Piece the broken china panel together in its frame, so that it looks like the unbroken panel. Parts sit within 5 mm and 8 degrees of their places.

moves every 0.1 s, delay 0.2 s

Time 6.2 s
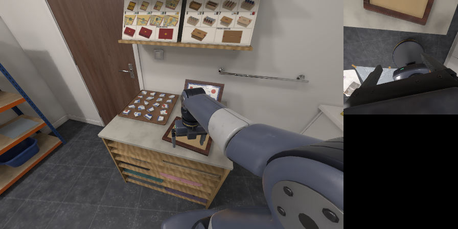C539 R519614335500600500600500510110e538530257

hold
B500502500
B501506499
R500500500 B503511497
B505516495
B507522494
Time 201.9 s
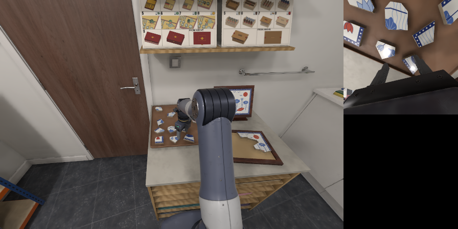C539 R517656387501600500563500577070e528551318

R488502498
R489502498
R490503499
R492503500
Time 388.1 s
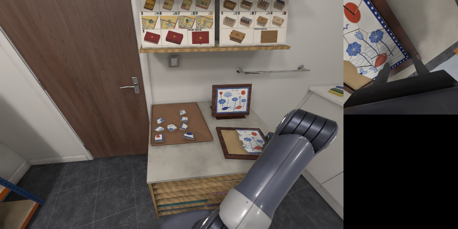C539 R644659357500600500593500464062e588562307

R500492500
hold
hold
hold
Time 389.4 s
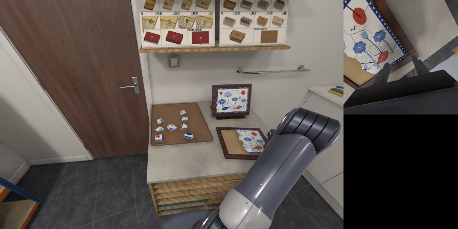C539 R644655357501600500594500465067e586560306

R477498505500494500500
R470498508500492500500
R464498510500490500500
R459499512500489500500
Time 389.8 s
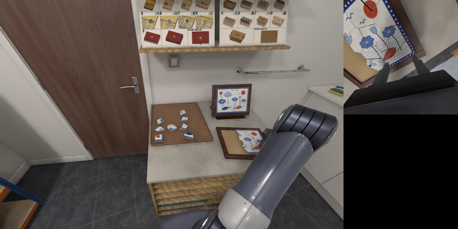C539 R635654360500600500596500472064e581556306

R454498513500488500500
R452497514500487500500
R451498515500486501500
R451499517500486501500
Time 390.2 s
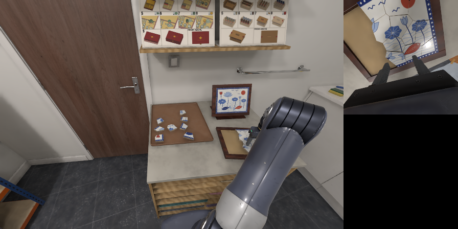C539 R617654365501600500599499490064e571551308

R451500516500486500500
R453500514500487500500
R453499513500487501500
R451498514500486501500
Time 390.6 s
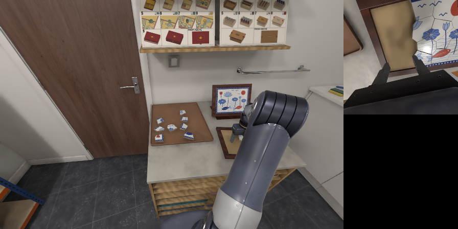C539 R595654373501600500599499511064e561549310

R452498514500486500500
R452499515500486500500
R453499515500486501500
R453500516500486501500
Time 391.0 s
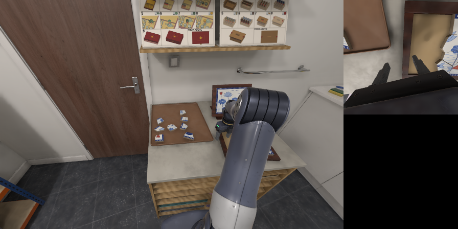C539 R574653379501600500595499532064e551548312

R452501515500486500500
R450501514501486500500
R450501514501486501500
R453502514500487501500
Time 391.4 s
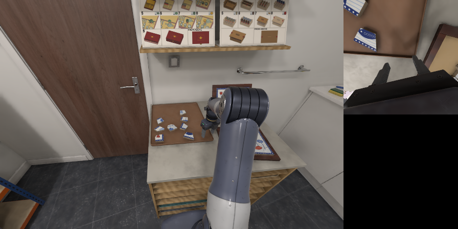C539 R553653386501600500586499551064e542549316

R453501514500487501500
R451499514500486500500
R451499514500486500500
R452499514500486501500
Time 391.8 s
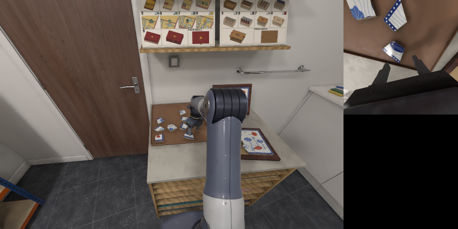C539 R531654392501600500573500568064e533553320

R455500513500487501500
R457502512500488500500
R461503510501492500500
R465503509501495501500
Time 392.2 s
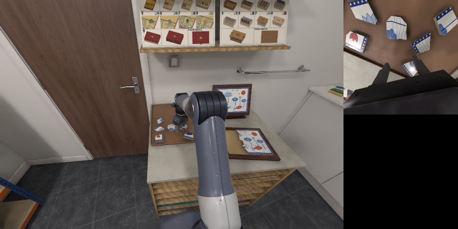C539 R510654399501600499558500582064e523558325

R468503509
R470503508
R473503507
R478504507
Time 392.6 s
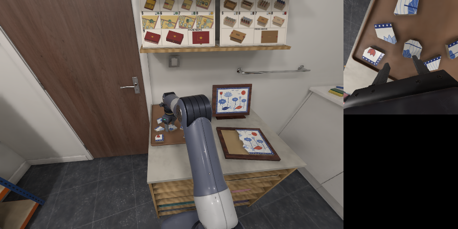C539 R495656403500600500552500585064e516565329

R481505506
R483505504
R486504502
R489504501
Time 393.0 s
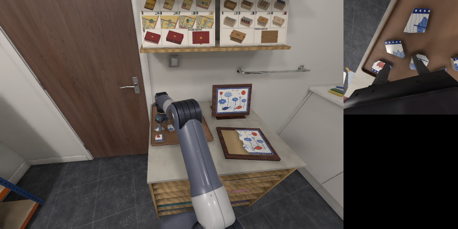C539 R485658406500600500552500585064e511570332

R493503502
R496504501
R498504501
R500503500
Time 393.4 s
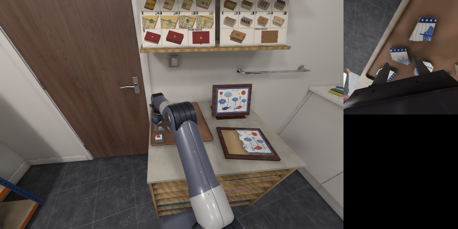C539 R480660407500600500552500585064e509573333

hold
R502500499
hold
hold
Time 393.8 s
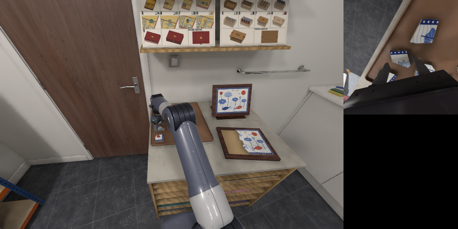C539 R480662407500600500552500585064e509574333

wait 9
R502499499
hold
hold
hold
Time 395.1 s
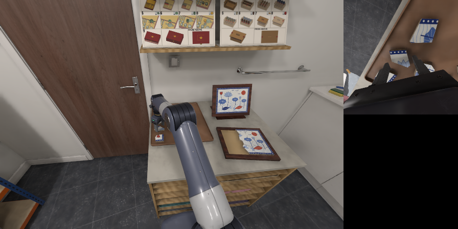C539 R480662407500600500552500585064e509574333

R500500500
R500501500
R500502500
R500504500
R499505499
R500505499
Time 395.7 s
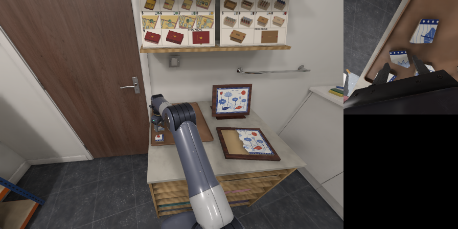C539 R480663408500600500552500585064e509575334

R501504499
R501504499
R501502499
hold
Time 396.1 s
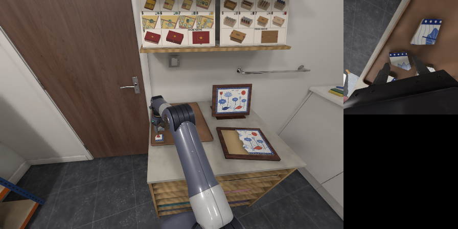C539 R480665408500600500552500585064e508576334

hold
R500499500
hold
hold
R501499499
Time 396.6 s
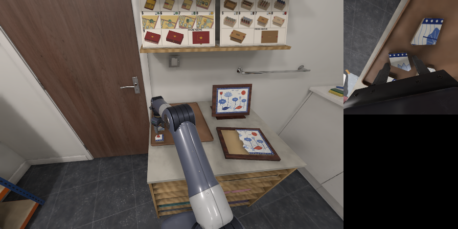C539 R480666408500600500552500585064e508576334

hold
hold
R501499499
hold
hold
R501499499500500500473
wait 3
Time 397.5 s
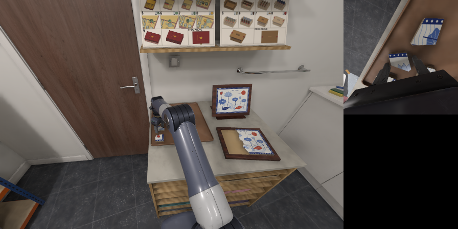C539 R480666408500600500552500585054e508576334

hold
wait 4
R501498500
R501495500
R501491500
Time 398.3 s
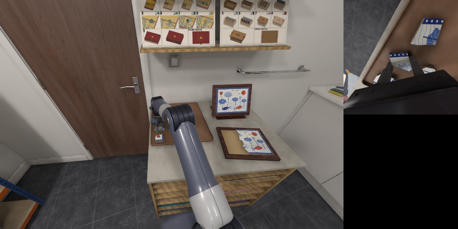C539 R480666408500600500552500585048e508576334

R500489500
R500489500
R501491499
R501495499
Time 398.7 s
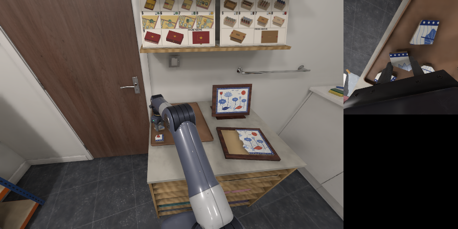C539 R480662408500600500552500585048e509575334

hold
hold
R502495499500501500500
R504492498500502500500
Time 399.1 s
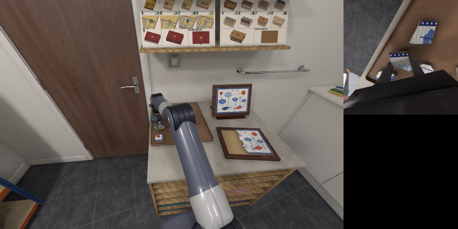C539 R480661408500600500552500585048e509574333

R512489497500503500500
R522487497500505500500
R532488496500507500500
R540489496500509500500
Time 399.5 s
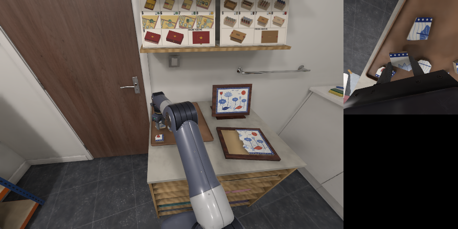C539 R485657407500600500556500583048e512571332

R548490496500510500500
R552491496500511500500
R552493495500511500500
R553494495500512500500
